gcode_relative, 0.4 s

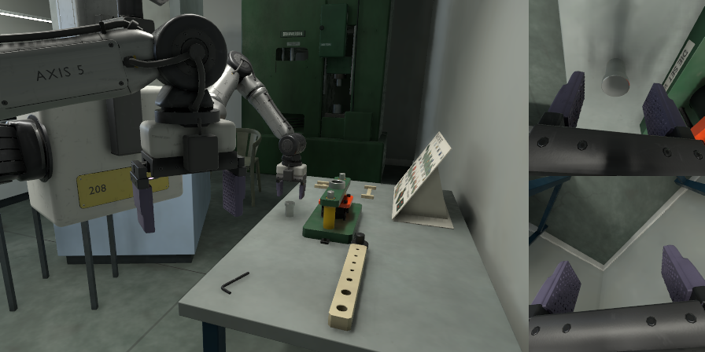R 504 -125 1138, 0 0 -100, 30 96 0, 94. L 76 597 901, 0 0 -100, 92 39 0, 68. Base. Camera 842 -364 1288, -66 71 -26, 73 68 1

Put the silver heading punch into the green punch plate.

T2 G91 G1 X4.4 Y-10.0 Z-20.2 A0.0 B0.1 C0.5 S57.0
